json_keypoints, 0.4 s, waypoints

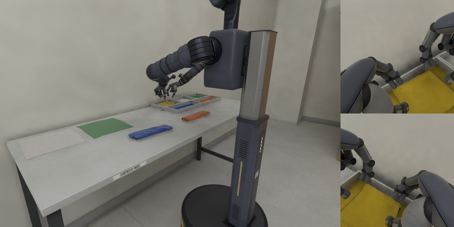R 671 -217 893, 8 36 -93, 98 14 14, 32, tips 15 23 125, 24 70 125, 6 71 125, -10 40 66, -22 39 60. L 671 -125 891, 9 -36 -93, -98 14 -15, 32, tips 15 -23 124, 24 -70 125, 6 -71 126, -10 -40 66, -21 -39 60. Base. Camera -443 955 1211, 66 -69 -29, -72 -69 0
{"right": {"points": [661.6, -259.7, 1004.3, 645.5, -220.4, 889.0, 696.8, -213.1, 896.2], "thumb": [14.6, 23.2, 124.7], "index": [23.6, 70.3, 125.3], "middle": [6.4, 70.6, 125.3], "ring": [-10.0, 40.2, 65.9], "little": [-21.7, 39.3, 59.5]}, "left": {"points": [660.1, -82.3, 1002.6, 645.3, -121.5, 887.1, 696.4, -128.6, 894.8], "thumb": [14.8, -23.4, 124.3], "index": [23.6, -70.4, 125.1], "middle": [6.4, -70.6, 125.6], "ring": [-10.0, -40.2, 65.9], "little": [-21.1, -38.9, 59.6]}, "base": [0.0, 0.0, 0.000]}

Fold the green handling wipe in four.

{"right": {"points": [658.1, -251.8, 1006.9, 633.9, -215.4, 889.9, 702.1, -206.1, 899.3], "thumb": [14.6, 11.2, 124.7], "index": [23.6, 82.3, 125.3], "middle": [6.4, 82.6, 125.2], "ring": [-10.1, 40.2, 65.5], "little": [-21.3, 39.6, 58.8]}, "left": {"points": [659.3, -70.2, 1004.6, 633.3, -109.3, 888.6, 702.8, -119.1, 897.9], "thumb": [14.8, -10.4, 124.3], "index": [23.6, -83.4, 125.1], "middle": [6.4, -83.6, 125.6], "ring": [-10.0, -40.2, 65.8], "little": [-20.8, -38.8, 59.7]}, "base": [-0.5, 0.0, 0.000]}
